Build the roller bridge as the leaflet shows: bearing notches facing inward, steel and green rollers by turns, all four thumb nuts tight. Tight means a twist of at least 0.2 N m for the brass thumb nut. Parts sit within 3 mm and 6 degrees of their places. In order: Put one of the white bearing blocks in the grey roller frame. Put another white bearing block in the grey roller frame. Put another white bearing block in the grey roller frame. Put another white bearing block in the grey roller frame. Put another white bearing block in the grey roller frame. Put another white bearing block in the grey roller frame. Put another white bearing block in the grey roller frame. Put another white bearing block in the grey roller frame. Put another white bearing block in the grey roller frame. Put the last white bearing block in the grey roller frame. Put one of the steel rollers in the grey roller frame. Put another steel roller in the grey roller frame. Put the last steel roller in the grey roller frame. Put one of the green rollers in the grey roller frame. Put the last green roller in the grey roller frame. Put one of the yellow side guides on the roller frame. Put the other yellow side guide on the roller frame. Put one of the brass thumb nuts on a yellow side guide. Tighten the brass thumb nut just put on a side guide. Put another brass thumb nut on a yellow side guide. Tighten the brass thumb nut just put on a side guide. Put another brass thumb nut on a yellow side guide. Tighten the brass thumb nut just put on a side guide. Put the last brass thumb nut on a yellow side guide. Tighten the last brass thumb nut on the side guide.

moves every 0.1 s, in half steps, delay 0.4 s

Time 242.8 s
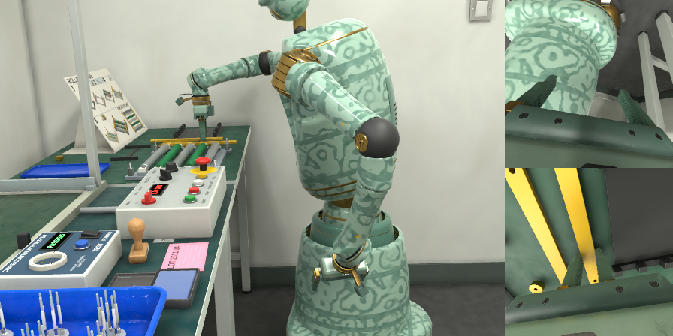C515 R450600743500600500505500600023e512536776 L547673584492577563401501486110e562562529

R497454482500502500500
R493474462500506500500
R487488435500508500500
R482496410500512500500
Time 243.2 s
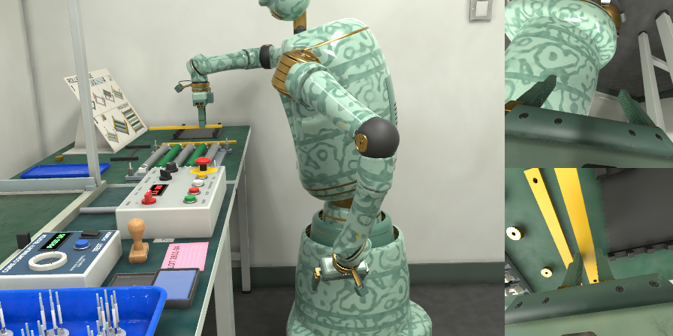C515 R450587742500600500505500600023e513530777 L547673584492577563401501486110e562562529

R480498394500514500500
R481498388497514501500
R480498387499514502500
R479498384499516502500
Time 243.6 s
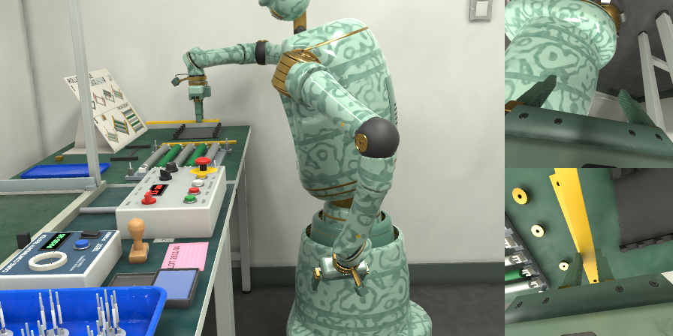C515 R448582731500600500510500600023e508526773 L547673584492577563401501486110e562562529

R479500384499516502500
R478500386499514502500
R479500389499514502500
R479500389497516501500
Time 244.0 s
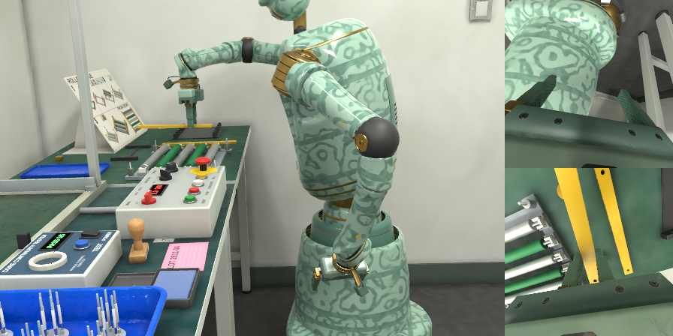C515 R443582706500600501521499598023e494522761 L547673584492577563401501486110e562562529

R479498396499514502500
R483498408499512502500
R487498435499508502500
R492498461499504502500
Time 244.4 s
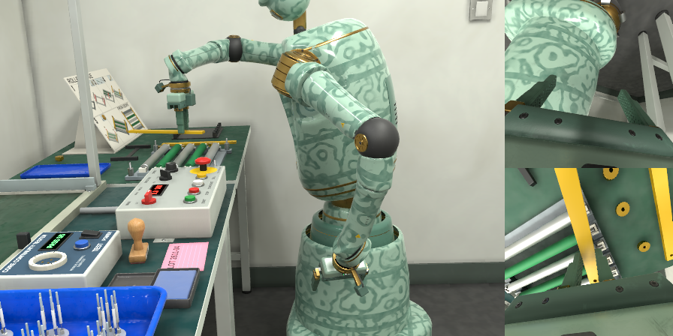C515 R439582684500600501531499595023e482520741 L547673584492577563401501486110e562562529

R496498483
hold
hold
hold
